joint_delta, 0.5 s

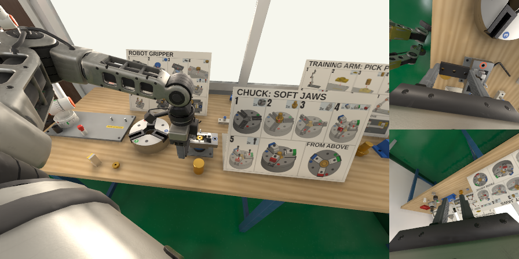R joints 108 117 -68 137 100 -89 21, 280 -410 331, 57 0 -82, 0 100 0, 26. L joints 96 57 -109 124 85 -77 -3, 355 213 115, 0 0 -100, 94 34 0, 65. Torso joints 474. Base. Head 29 46. Camera 110 39 498, 61 34 -72, 48 -88 0

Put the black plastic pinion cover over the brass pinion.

R501500502500502498500500 L487380510272558518413490 B500500500
